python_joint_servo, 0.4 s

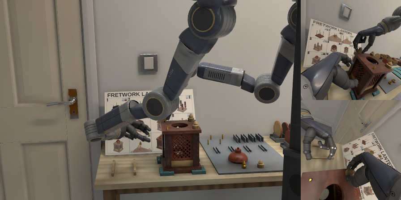R joints -6 33 -37 74 9 -66 18, 542 55 193, 0 0 -100, 90 43 0, 18, tips 14 28 124, 23 59 125, 6 62 125, -10 43 56, -22 41 51. L joints 22 38 8 23 65 -93 -60, 501 165 144, -35 -80 -49, -84 51 -22, 51, tips 15 -14 125, 24 -80 126, 6 -80 126, -10 -40 66, -21 -39 59. Torso joints 771. Base. Camera -662 887 581, 82 -53 -21, -54 -84 -3
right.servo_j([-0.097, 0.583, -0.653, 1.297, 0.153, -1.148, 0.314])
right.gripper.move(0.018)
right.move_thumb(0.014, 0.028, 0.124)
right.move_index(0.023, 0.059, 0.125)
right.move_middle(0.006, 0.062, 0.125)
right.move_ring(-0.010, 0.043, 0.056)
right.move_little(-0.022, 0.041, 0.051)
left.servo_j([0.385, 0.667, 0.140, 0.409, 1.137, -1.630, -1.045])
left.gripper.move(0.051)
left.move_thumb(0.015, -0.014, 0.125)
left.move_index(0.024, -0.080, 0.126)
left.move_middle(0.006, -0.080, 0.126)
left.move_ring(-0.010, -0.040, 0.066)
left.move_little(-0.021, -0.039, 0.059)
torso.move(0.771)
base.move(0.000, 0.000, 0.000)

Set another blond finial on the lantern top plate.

right.servo_j([-0.084, 0.559, -0.656, 1.330, 0.143, -1.153, 0.310])
right.gripper.move(0.003)
right.move_thumb(0.015, 0.047, 0.118)
right.move_index(0.022, 0.053, 0.123)
right.move_middle(0.006, 0.052, 0.121)
right.move_ring(-0.011, 0.042, 0.056)
right.move_little(-0.021, 0.041, 0.051)
left.servo_j([0.385, 0.662, 0.140, 0.419, 1.137, -1.632, -1.042])
